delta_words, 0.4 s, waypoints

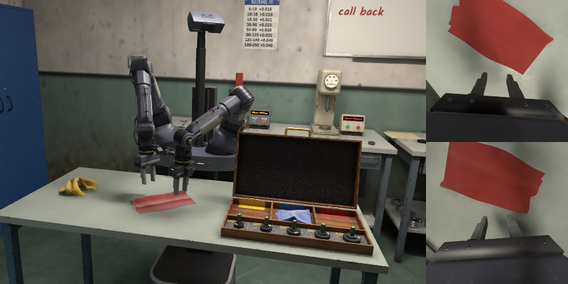R -268 553 1481, 6 100 -5, -60 0 -80, 42. L -116 552 1370, -6 100 5, 60 0 80, 43. Base. Camera 636, 1 24 97, 100 -3 0

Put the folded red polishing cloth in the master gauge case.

R right 24 up 12 away 19 tipnear 1 cw 18 tipright 1 open 5 L left 26 up 11 near 13 cw 18 tipleft 1 B500500500
